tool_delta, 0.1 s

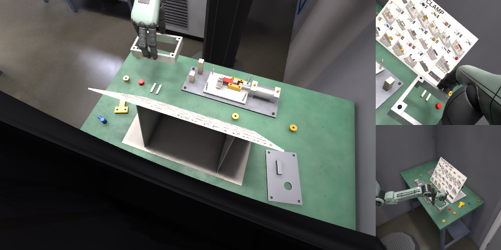R -113 447 511, 0 100 0, -27 0 -96, 94, tips 20 1 149, 31 113 151, 8 114 150, -14 52 68. Base. Camera 1405, -1 92 40, 100 1 0

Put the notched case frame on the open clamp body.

R501500498500500498486t501533499i500485501m499483499r500500500 B500500500
